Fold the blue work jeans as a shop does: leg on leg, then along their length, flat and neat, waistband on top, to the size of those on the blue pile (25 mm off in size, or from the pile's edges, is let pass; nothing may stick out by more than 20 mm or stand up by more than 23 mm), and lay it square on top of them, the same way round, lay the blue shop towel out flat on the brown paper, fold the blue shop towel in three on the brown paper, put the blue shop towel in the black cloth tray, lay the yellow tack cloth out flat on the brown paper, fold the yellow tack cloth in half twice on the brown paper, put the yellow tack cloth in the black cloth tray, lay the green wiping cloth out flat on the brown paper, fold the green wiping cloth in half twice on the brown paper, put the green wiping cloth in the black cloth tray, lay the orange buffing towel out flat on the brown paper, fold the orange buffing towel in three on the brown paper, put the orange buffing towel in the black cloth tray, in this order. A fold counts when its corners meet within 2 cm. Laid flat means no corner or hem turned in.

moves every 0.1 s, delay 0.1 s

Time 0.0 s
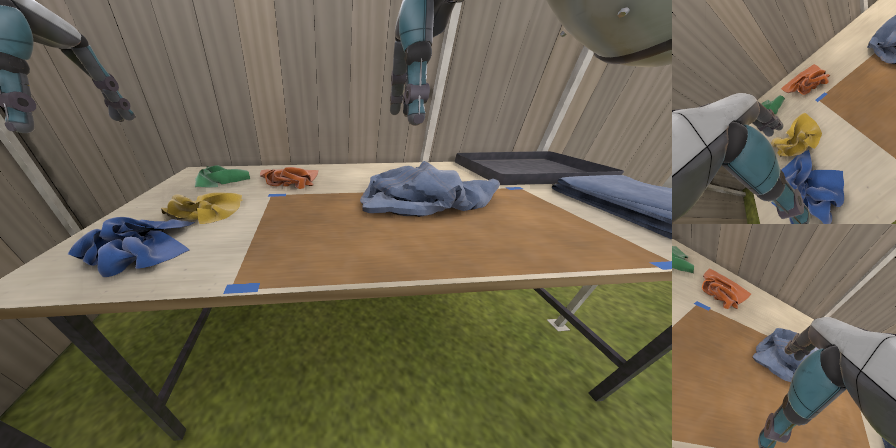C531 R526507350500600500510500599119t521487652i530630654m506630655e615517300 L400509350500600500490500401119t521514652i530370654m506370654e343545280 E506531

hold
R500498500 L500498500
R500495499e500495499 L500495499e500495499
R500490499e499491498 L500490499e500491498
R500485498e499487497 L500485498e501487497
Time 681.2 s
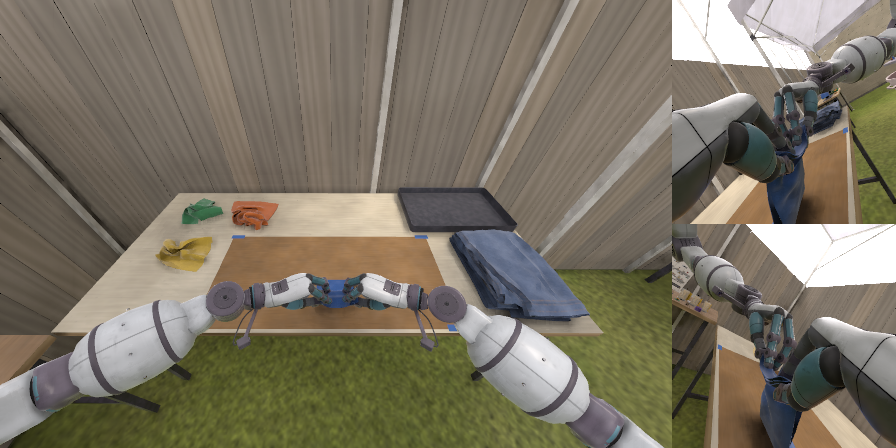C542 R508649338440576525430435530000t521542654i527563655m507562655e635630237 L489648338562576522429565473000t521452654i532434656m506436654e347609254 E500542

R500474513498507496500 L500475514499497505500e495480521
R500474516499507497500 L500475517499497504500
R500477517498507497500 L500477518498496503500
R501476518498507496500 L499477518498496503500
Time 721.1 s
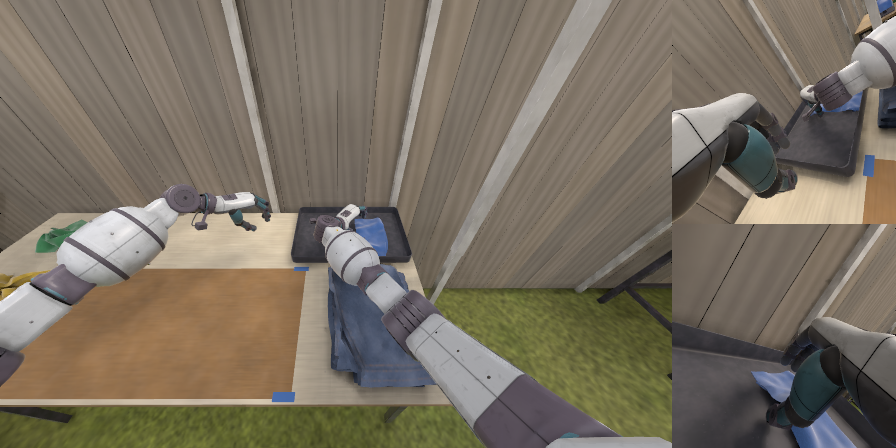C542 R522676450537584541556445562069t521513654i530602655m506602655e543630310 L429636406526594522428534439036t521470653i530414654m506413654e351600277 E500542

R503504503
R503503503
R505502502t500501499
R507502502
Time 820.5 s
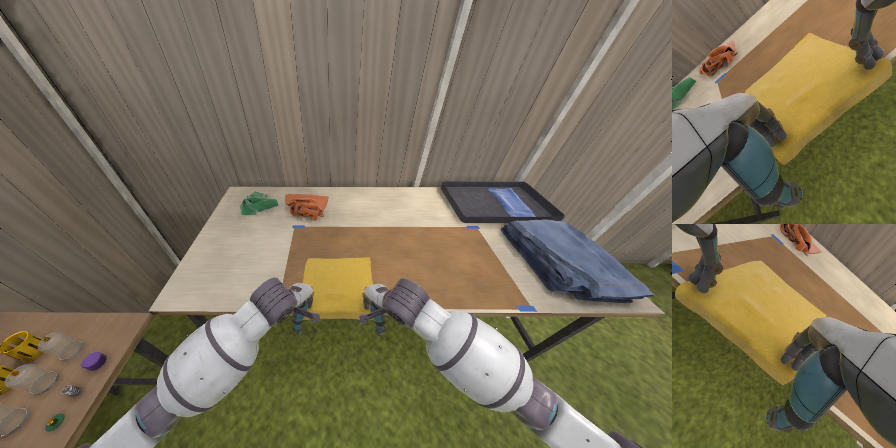C542 R529681338502599486483514598074t521511653i530605655m506605654e621641247 L471681340497599486483486403073t521489653i529395654m506395655e386648244 E500542

hold
hold
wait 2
R500502499507500501500 L500502499507501499500
R500503498514500502500 L500503498514501497500
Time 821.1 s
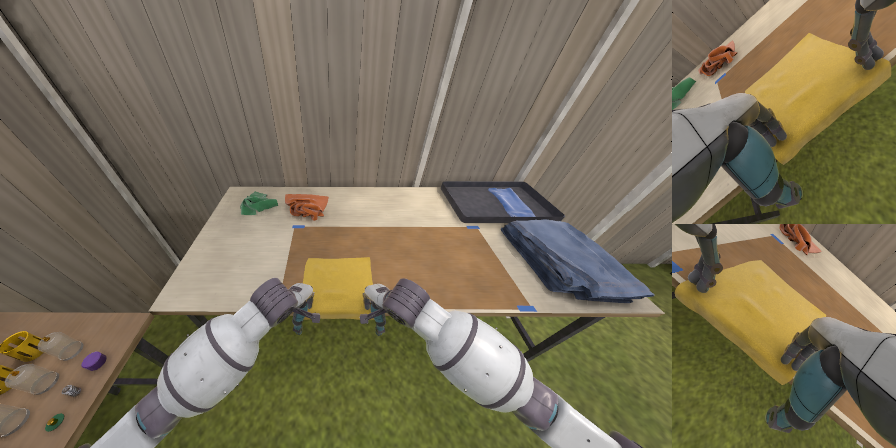C542 R529681338502599486483514598074t521511653i530605655m506605654e621641247 L472681339497599486483486403073t521489653i529395654m506395655e386649244 E500542

R500504495517499503500 L500504496516501497500e487496468
R500504496517499503500 L500503496517501497500
R500505498517499503500 L500504497517500497500
R499506499517499503500 L499507498517500497500
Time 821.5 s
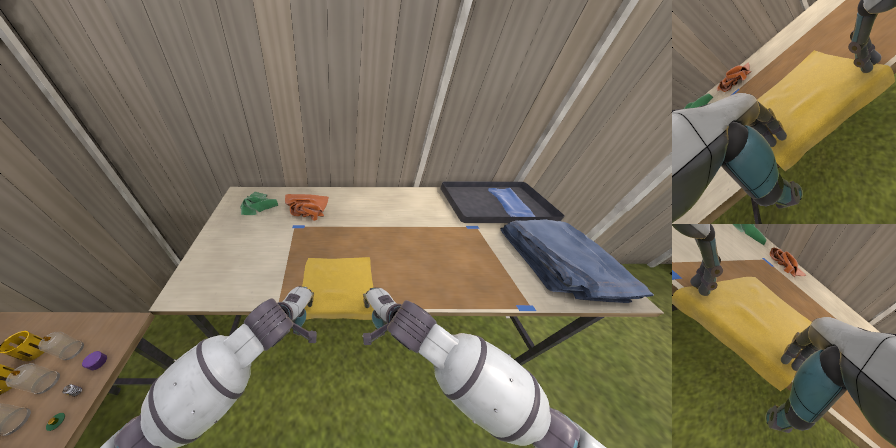C542 R529682339499600508482492598074t521511653i530605655m506605654e624640235 L472682340501600508481508402073t521489653i529395654m506395655e381647233 E500542

R499507500517499504500 L499507500517501497500
R499509500517499504500 L499508500517501496500
R500510501518500503500e489507462 L500510501517501496500
R500511502518500503500 L500511501518501497500
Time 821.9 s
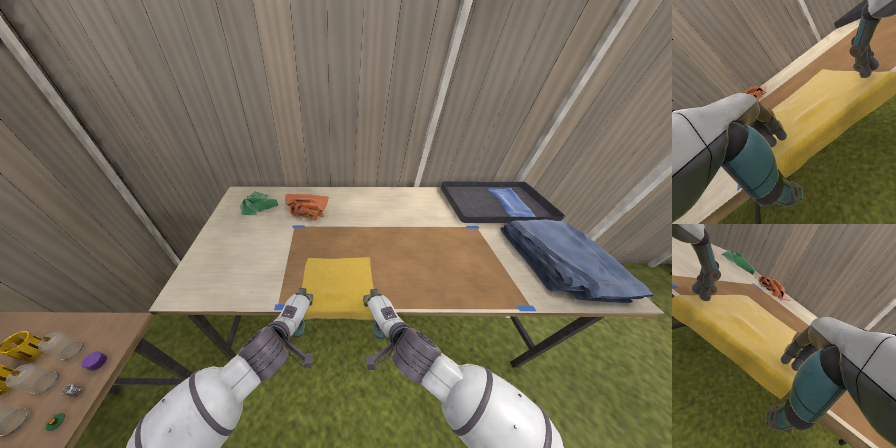C542 R529685340493594532482467593074t521511653i530605655m506605654e623641220 L472684341507594532481533407073t521489653i529395654m506395655e381647217 E500542

R499511502517499504500 L500511502518501497500
R499510503516499503500 L500510502517501496500e533509459
R499509506512500502500 L500509505512500497500
R498507510508500501500 L501506509507500499500
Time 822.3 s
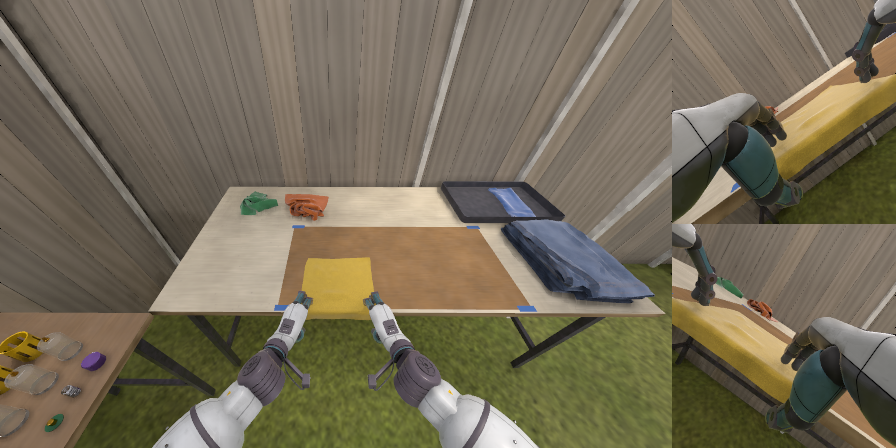C542 R528688342489583554484445582074t521511653i530605655m506605654e614645203 L472688342512583555482556419073t521489653i529395654m506395655e390650200 E500542

R498503515504500501500 L501503515
R498501517 L501502517501500500500
R498496514 L502497513
R499492508 L502492507
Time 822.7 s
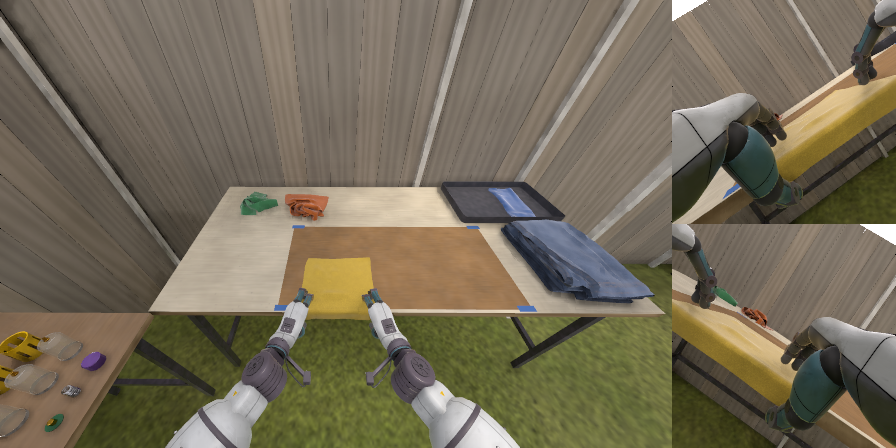C542 R528689348487579560484438577074t521511653i530605655m506605654e607650202 L472689348513579560483561423073t521489653i529395654m506395655e397653200 E500542

R500486503 L501487502
R500484500 L500486500
R500490500 L499491500
R500497500
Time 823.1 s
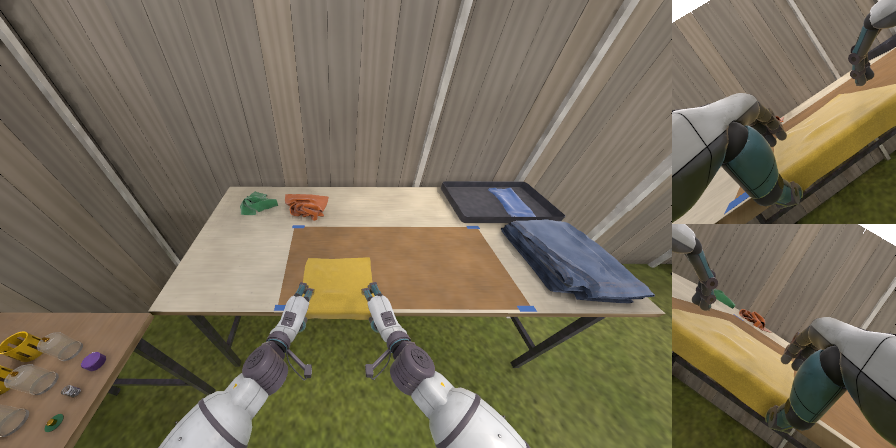C542 R527684350487579560484439577074t521511653i530605655m506605654e609649206 L473684350513579560483561423073t521489653i529395654m506395655e394652204 E500542

hold
hold
L501499500
hold
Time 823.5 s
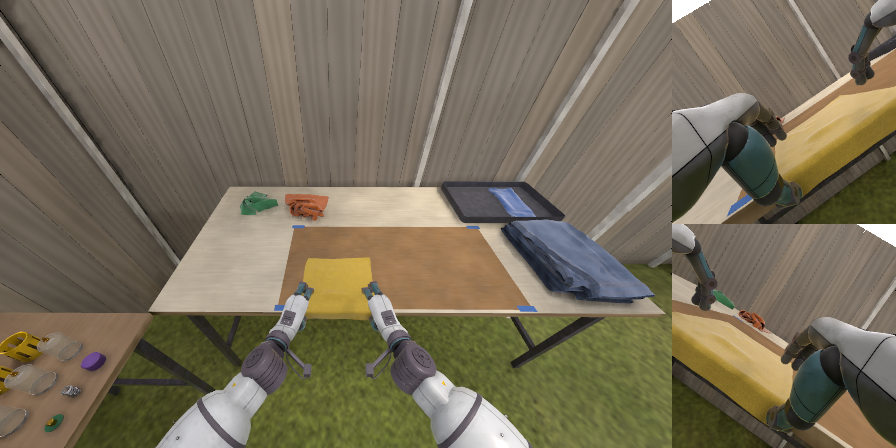C542 R527683350487579560484439577074t521511653i530605655m506605654e610649206 L473684350513579560483561423073t521489653i529395654m506395655e394652204 E500542

R499501501503502500500 L499501501503502499500
R498502502508507501500e459516474 L498502502507507497500
R497503501511510501500e441519466 L497504502510510496500
R496503501512511500500e431518465 L496504502511511496500
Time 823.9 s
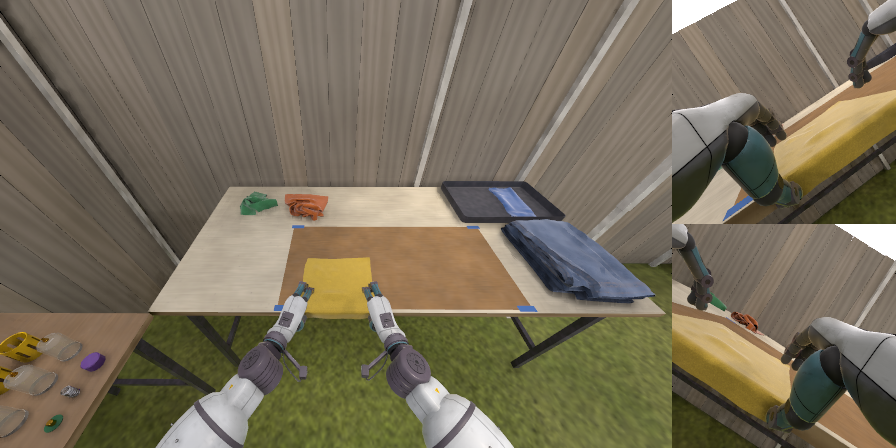C542 R527684350491574566490433573074t521511653i530605655m506605654e602652201 L472684351519574564479567429073t521489653i529395654m506395655e394652202 E500542

R496504502512511500500e431515471 L497504503511510496500
R497507503511511500500e449510485 L498507504511510496500
R497506505511511501500t501504501e475506501 L498506507511510496500t497496500
R497505507512511501500 L498506509511511496500
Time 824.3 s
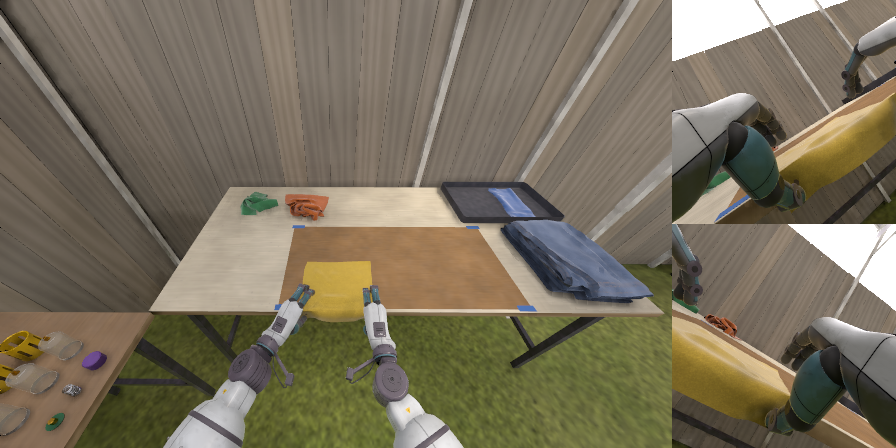C542 R526685352502563578501422563079t520506652i530605655m506605654e577658191 L473685352534562571474578444079t525495653i529395654m506395655e405655196 E500542

R496506508513511501500t503508501 L497508510512511496500t494490501e532512509
R496505509514511500500t503512501 L497506510513511495500t493488501
R496503507514511500500t503514501e496508527 L498503508513511495500t494485501
R495502504513511501500t503515501e497507531 L498502507512511496500t495485500i501500500
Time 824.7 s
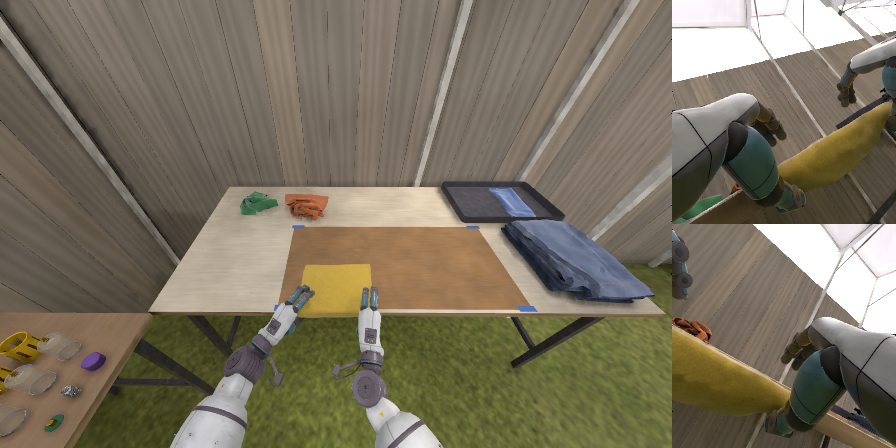C542 R525687353515548587511412547081t519504653i530605655m506605654e573660195 L472687353549547573471588462080t523496653i529395654m506395655e416659197 E500542

R495502505513512501500t504515501e494507533 L497502508512511496500t495485500
R496502507513512501500t504515500e489507535 L497502510512512496500t495485500
R496503508512512501500t505516500e486507535 L497502511512512496500t494485500
R496503508512512501500t505515500e482507534 L497502510511512496500t494487499
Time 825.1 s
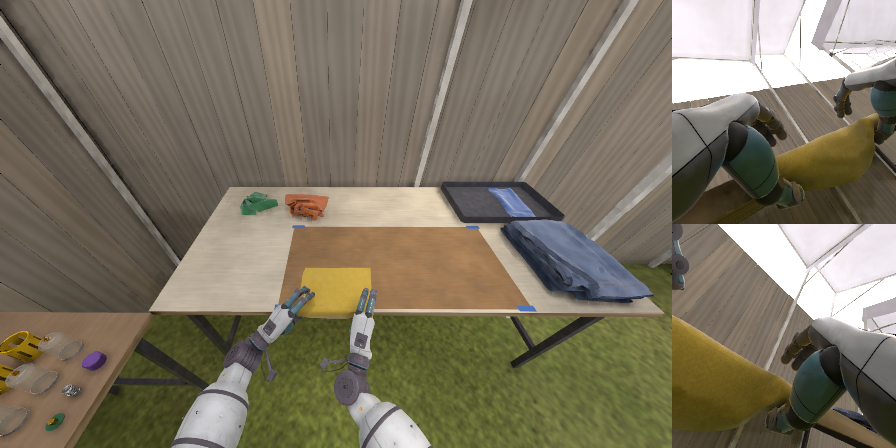C542 R524688355529530591518405526076t520508653i530605655m506605654e571663209 L471688355563531571473595483074t522490653i530395654m506395655e419662208 E500542

R496502507512512501500t505513500 L498503508511513497500
R496503506512512502500 L498502508511513497500
R496502507512512502500 L497502509511512497500t498496500
R496503507511512502500t502505501 L498503509511512497500t498499500
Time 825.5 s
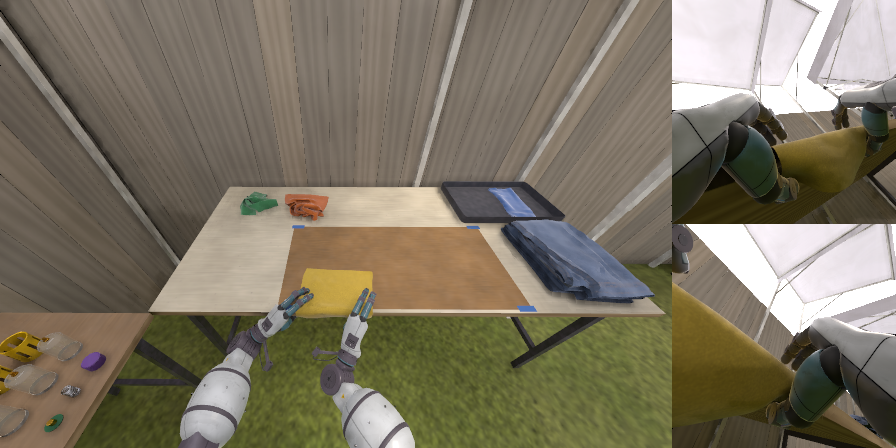C542 R523688356543514589522402505069t523516653i530605655m506605654e562665221 L471689356576514564479598504066t519481653i530395654m506395655e418663224 E500542

R496504507511512501500t502504501 L499503509511513498500t499501501
R496504506511512501500t501502500 L499503509511513498500t500503501
R496505505510511502500t501500500 L498505510509513498500t501504501
R497508505t500499500 L499508511505512498500t502505500
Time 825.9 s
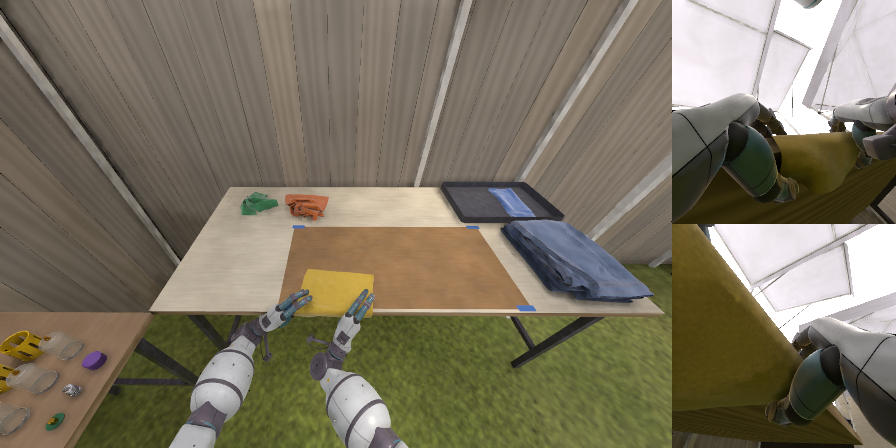C542 R522689359557499582522404484067t523517654i530605655m506605654e547665236 L470690358583501556483596523067t518483653i530395654m506395655e418662241 E500542

R498511504501503500500t500498500e495497515 L499512511502511497500t503505500
R501513502t499496500 L501513511t502505500
R501511503t498495500e501498511 L503511511
R500511502t498495500 L504511511
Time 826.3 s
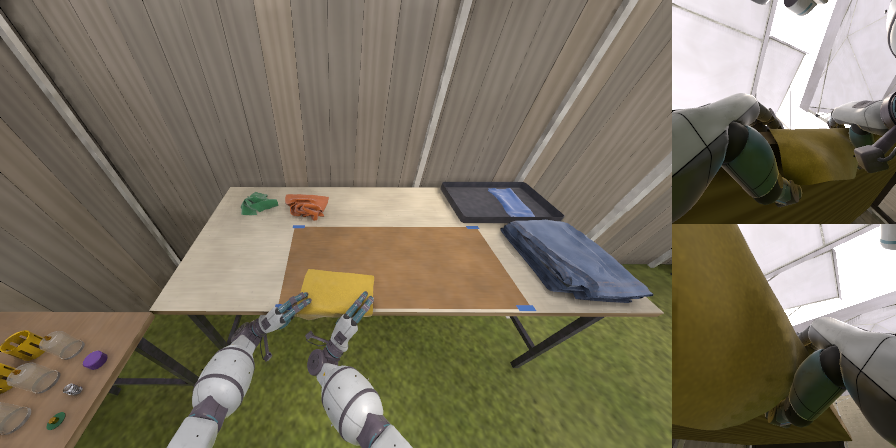C542 R522694359560497580522405479070t523515654i530605655m506605654e542664244 L469694358582500557482595525072t521488654i530395654m506395655e418662245 E500542

R500509503 L504510511
R500508504 L504512511
R500507504e502499506 L504513512
hold
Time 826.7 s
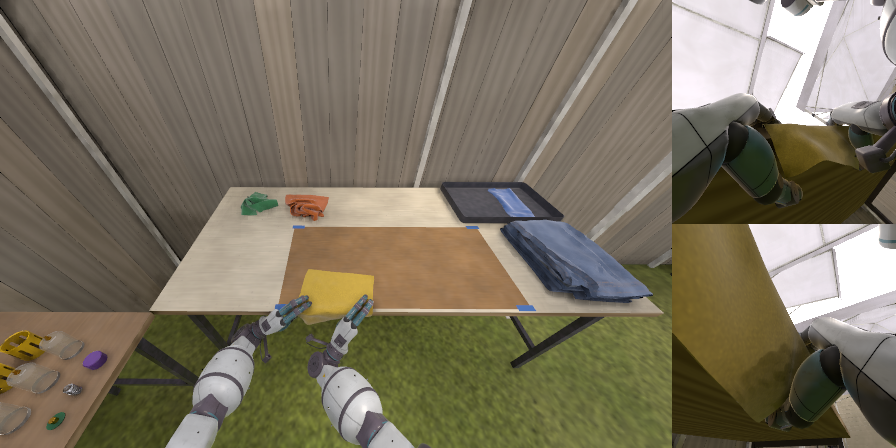C542 R522697359561497579522404480074t522511654i530605655m506606654e542664246 L469698357584501555482595526075t521489654i530392654m506395655e418661247 E500542

R500502503
Li500505501
R500502503m500498500
Li500506500
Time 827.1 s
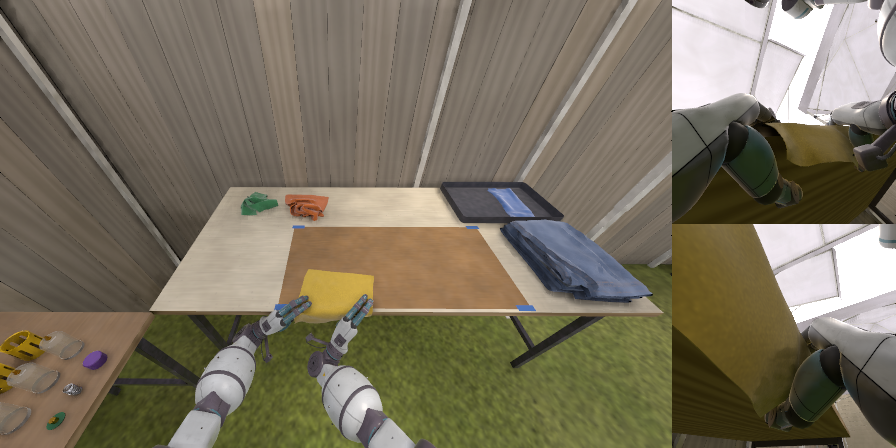C542 R522697359561497579522404480074t522511654i530605655m506607655e542664248 L469698358583500556482595527075t521489654i530392655m506395655e419661249 E500542

Rm500497500
R500503504t500499500m500498500
R500504506t500502500i500498500 Li500506500
Rt500505500i500496500 Li500507500
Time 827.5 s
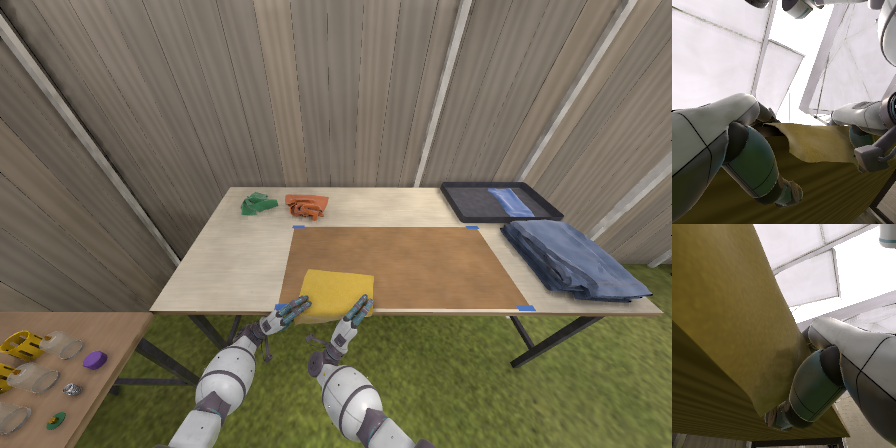C542 R522698359561497579522404480075t522511654i530605655m506607655e542664248 L469698358583499556483595527075t521489654i530393655m506395655e419661249 E500542

Rt500507500i500495500m500496500
Li499508500
Rt500502500m500495500
Ri500499500m500494500
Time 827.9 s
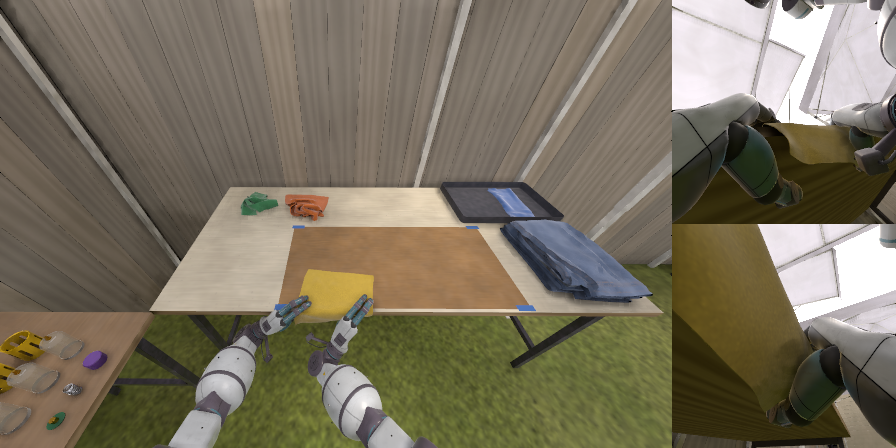C542 R522698360561497579521404480067t522517654i530600655m506608655e541664249 L469698358583499556483595527075t521489654i529393655m506395655e419661249 E500542

Li500508500
Rt500499500 L504503511
R500503499t500498500 L504503508i501509500
R500503495 L504503504
R500502493 L503504500
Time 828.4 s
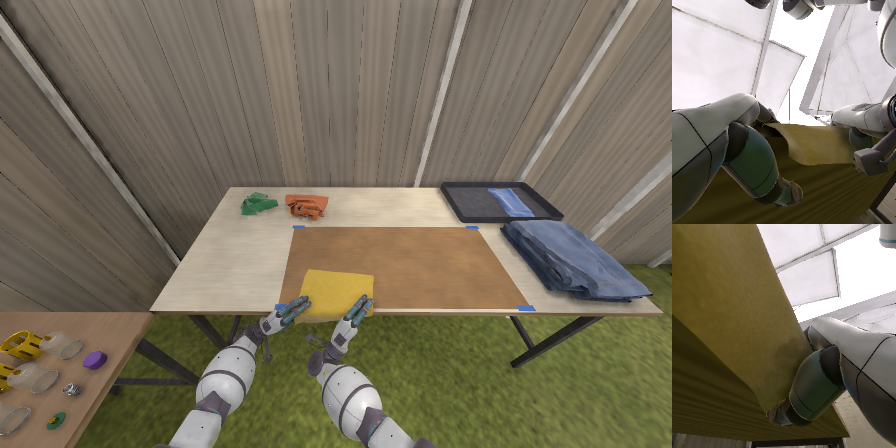C542 R522698359561497579521404480067t522516654i530600655m506607655e542664248 L469698357583499555483595527074t521489654i529394655m506395655e419661249 E500542

R501502491m499495499 L503503497
R501502491 L503503495i501510500
R501501492t500499499i499500500 L502503494
R500500495 L501502496i502511500
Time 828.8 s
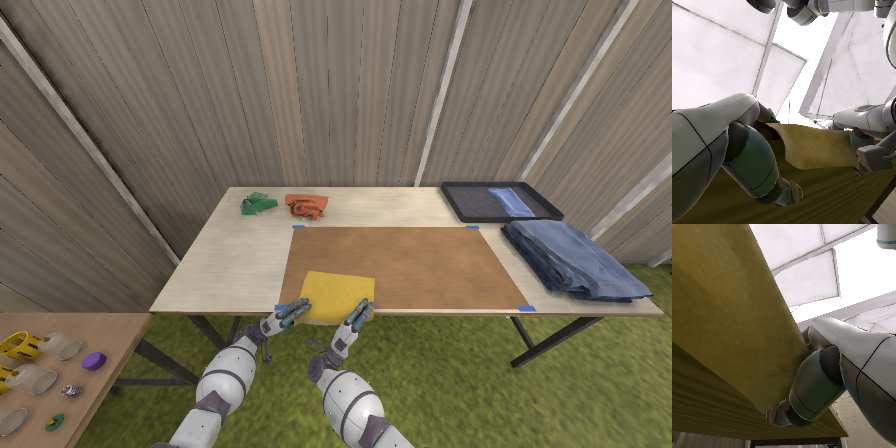C542 R522698355561498580522404481070t522515654i530601655m506609655e544664243 L470698354586498551487596526075t521489654i529393655m506395655e419661249 E500542

Li502512499
Rt500499500i500499500
Lt501498500i501504500m500501500
Lt501494500i500505501m500503500
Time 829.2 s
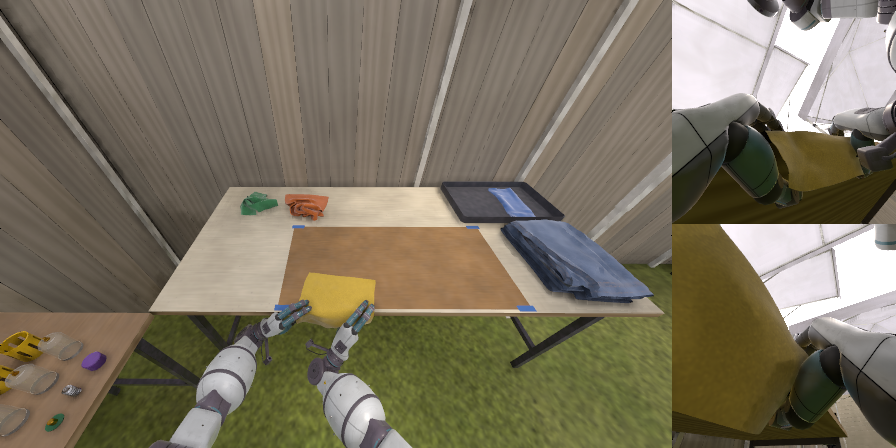C542 R522698353561497580521404481070t522515653i529602655m506608655e544665242 L470698353588497548488596526075t521489654i530393654m506395655e419661249 E500542

Lt501493500
Lt500502500i500504500m500499500
Li500505500
hold
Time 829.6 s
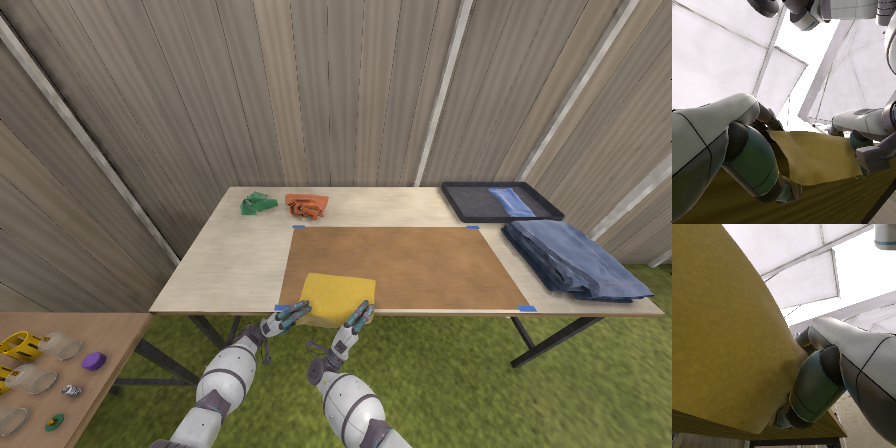C542 R522698353561497579521404480071t522514653i530601655m506608655e544665242 L470698352588497548488596527069t522484654i529392655m506397655e419661249 E500542

Li501506500
Li501507500
hold
Li501508500
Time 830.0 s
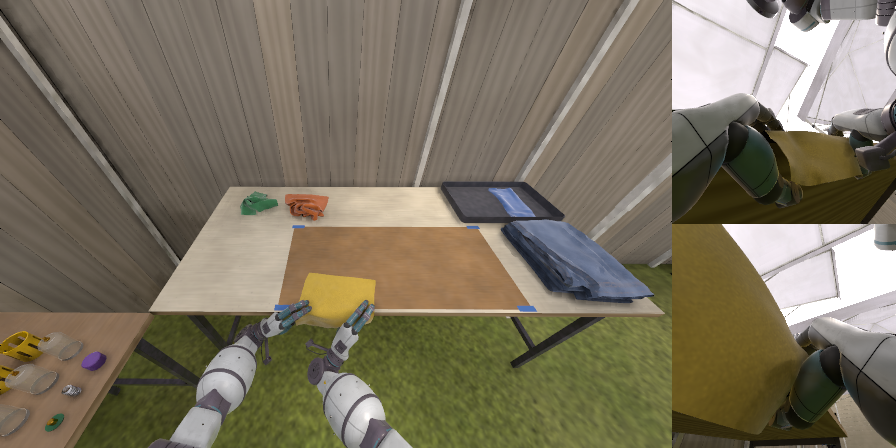C542 R522698353561497579522404480071t522514653i530601655m506608655e544665242 L470698353588497548488596527075t521489654i529392655m506396655e419661249 E500542

hold
Li501509500
hold
Li501510499
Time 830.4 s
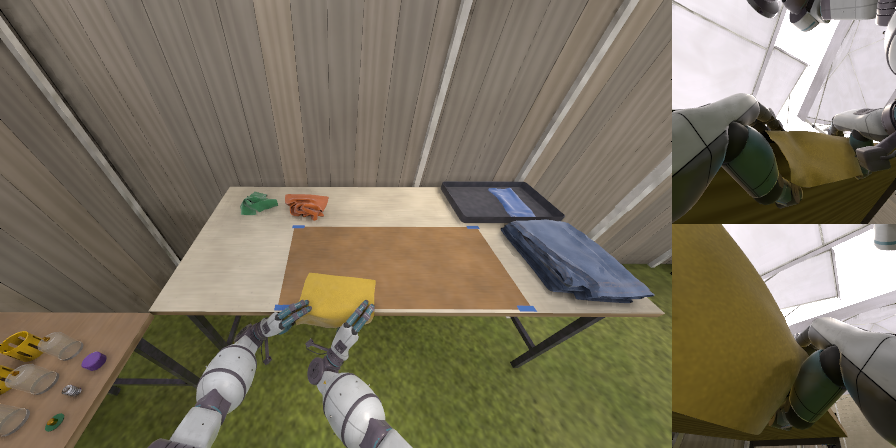C542 R522698353561497579522404480071t522514653i530601655m506608655e544665242 L470698353588497548488596527075t521489654i530392655m506395655e419661249 E500542

hold
L500499500i500510499
L500496500i500510500
L499494500i500510500
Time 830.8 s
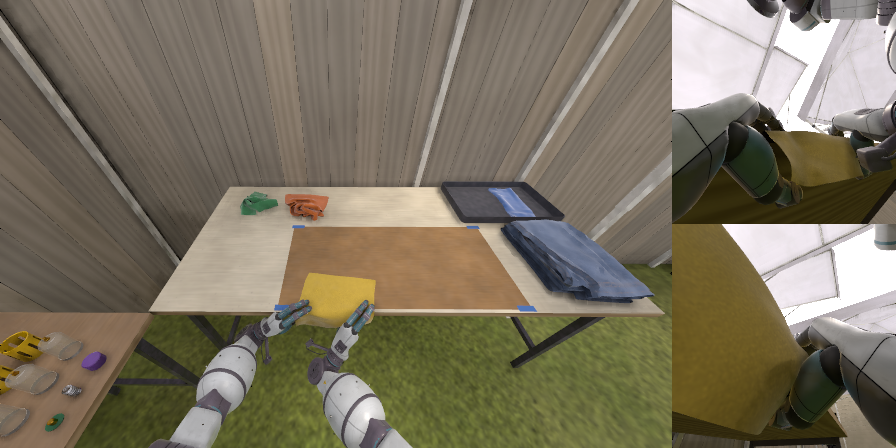C542 R522698353561497579522404480071t522514653i530601655m506608655e544664242 L471698353588498548488596527074t521489654i530394654m506395655e419661249 E500542

L499494501
L499496501i500504500
Li500501500
Li500494501
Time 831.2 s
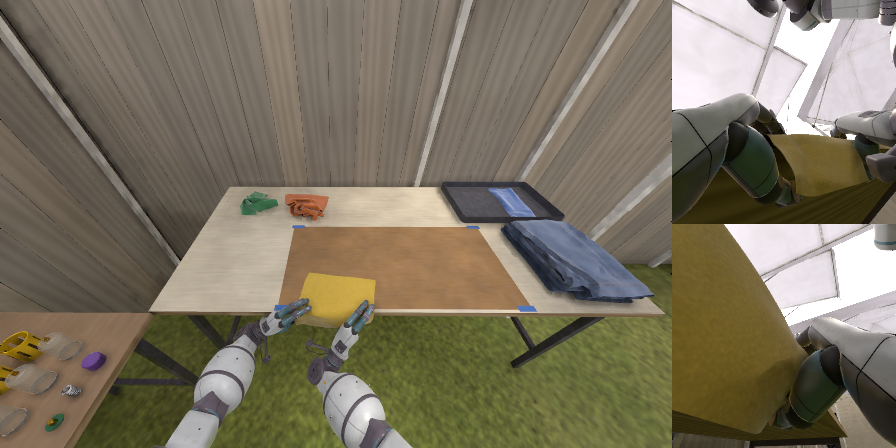C542 R522698353561497579522404480070t522514653i530601655m506608655e544665242 L471695353588498548488596527070t521489654i530403654m506395655e418661247 E500542

Li500493501
Li500493500
hold
L497500498
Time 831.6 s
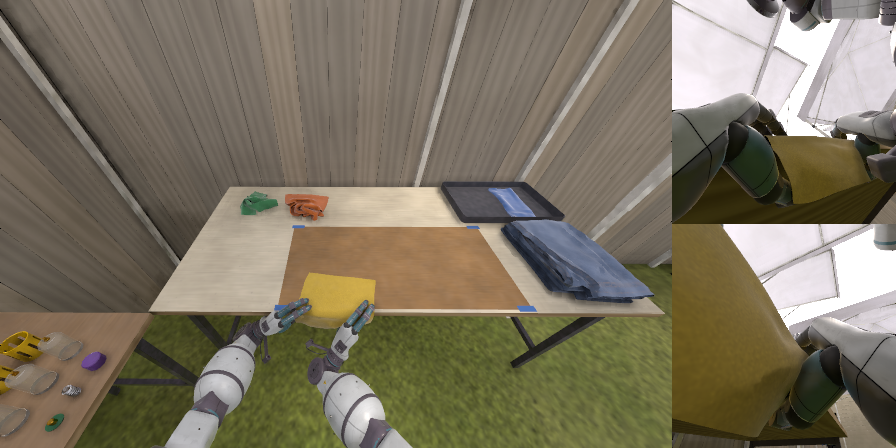C542 R522698353561497579522404480070t522514653i530601655m506608655e544665242 L470695353588498548488596527073t521489654i530397655m506395655e418661247 E500542

L482499489
L468498479e484499478
L462498474
L465498475499499500500
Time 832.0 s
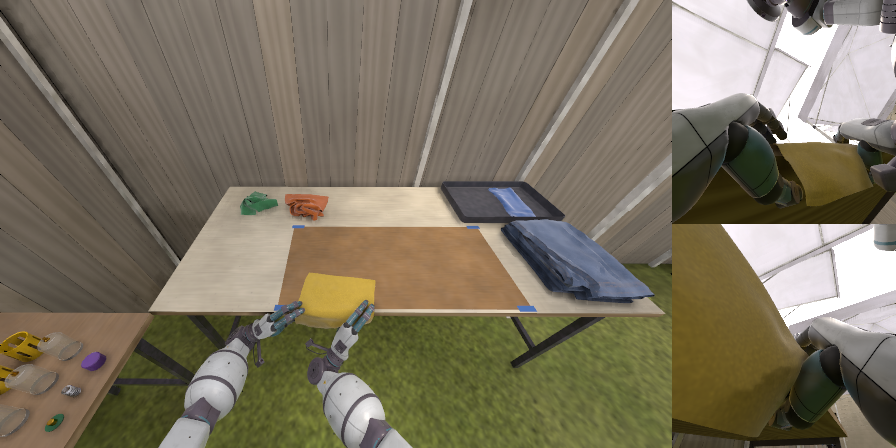C542 R522698353561497579522404480070t522514653i530601655m506608655e544664242 L463695348588498548488596527074t521489654i530395654m506395655e414661242 E500542

L476495481495498502500
L486493486491496504500
L493491490489494505500
L497491491488494506500
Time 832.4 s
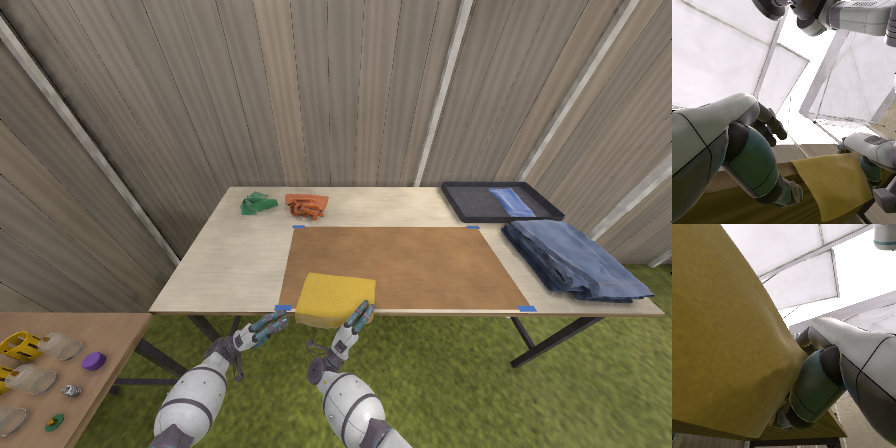C542 R522698353561497579522404480070t522514653i530601655m506608655e544664242 L452693340586505551483597519074t521489654i530395654m506395655e405659228 E500542

L499491492487493506500
L498491493486493506500
L498491493487493506500
L498490493487493506500e489489465
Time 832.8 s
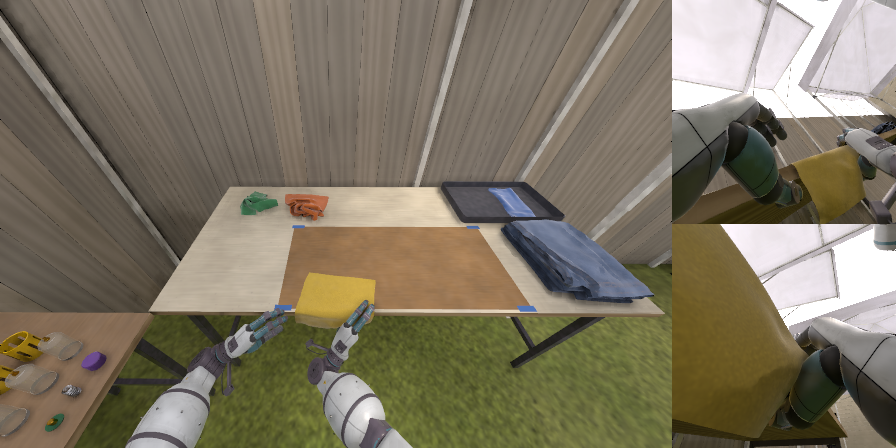C542 R522698353561497579521404480070t522514653i530601655m506608655e544664242 L451690336580524555473596497074t521489654i530395654m506395655e398655210 E500542

L499491493487493506500
L500490494487492506500
L502489498488491506500
L504489500490490506500
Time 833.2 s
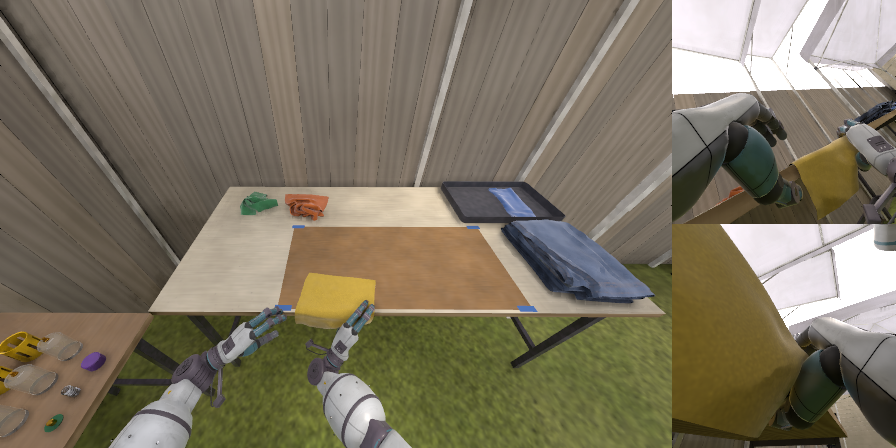C542 R522697353561497579521404480070t522514653i530601655m506608655e544665241 L450686333570543556465590475074t521489654i530395654m506395655e391649196 E500542

L507488503492488507500
L508488505492487507500
L509488506492487507500
L509488506492487507500
